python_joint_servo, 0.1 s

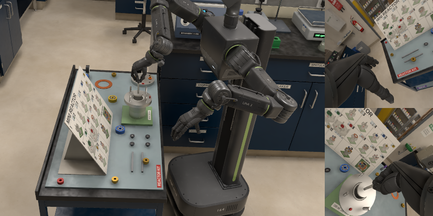R joints 125 2 -121 103 83 -69 114, 490 45 221, 0 -1 -100, 97 -24 0, 0, tips 13 33 104, 20 41 105, 5 46 105, -8 34 50, -18 34 46. L joints 131 101 -112 105 84 -73 6, 430 509 267, 0 0 -100, -100 0 0, 81, tips 13 10 103, 18 -89 104, 3 -90 105, -11 -90 102, -24 -88 86. Torso joints 714. Base. Camera 903 1522 1146, -28 -77 -57, -95 29 8
right.servo_j([2.177, 0.035, -2.103, 1.801, 1.449, -1.209, 1.986])
right.gripper.move(0.000)
right.move_thumb(0.013, 0.033, 0.104)
right.move_index(0.020, 0.041, 0.105)
right.move_middle(0.005, 0.046, 0.105)
right.move_ring(-0.008, 0.034, 0.050)
right.move_little(-0.018, 0.034, 0.046)
left.servo_j([2.294, 1.756, -1.952, 1.838, 1.468, -1.281, 0.102])
left.gripper.move(0.081)
left.move_thumb(0.013, 0.010, 0.103)
left.move_index(0.018, -0.089, 0.104)
left.move_middle(0.003, -0.090, 0.105)
left.move_ring(-0.011, -0.090, 0.102)
left.move_little(-0.024, -0.088, 0.086)
torso.move(0.714)
base.move(0.000, 0.000, 0.000)

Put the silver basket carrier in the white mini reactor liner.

right.servo_j([2.165, 0.027, -2.109, 1.800, 1.432, -1.207, 2.004])
right.move_thumb(0.014, 0.039, 0.102)
right.move_index(0.020, 0.042, 0.105)
right.move_middle(0.005, 0.043, 0.104)
left.servo_j([2.295, 1.757, -1.951, 1.839, 1.468, -1.281, 0.101])
